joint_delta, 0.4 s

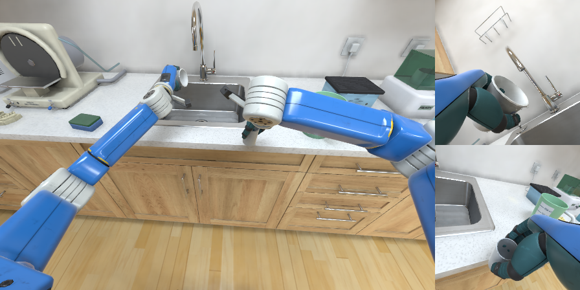R joints 72 49 -55 121 48 -109 127, 560 -88 994, 27 26 -93, 69 -72 0, 34, tips 17 20 125, 21 69 126, 4 69 126. L joints 50 36 -31 82 -15 -37 71, 828 180 1036, 83 -8 -55, -56 -9 -82, 23, tips 15 -29 124, 22 -70 125, 4 -63 125. Torso joints 530. Base. Head 2 42. Camera 137 3 1327, 74 2 -68, 3 -100 0

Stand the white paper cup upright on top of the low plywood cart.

R500500500500500499500485t500511498i500493498m500497499 L430461574590501439590485t501496499i500503500m500500500 B500500500 E499500
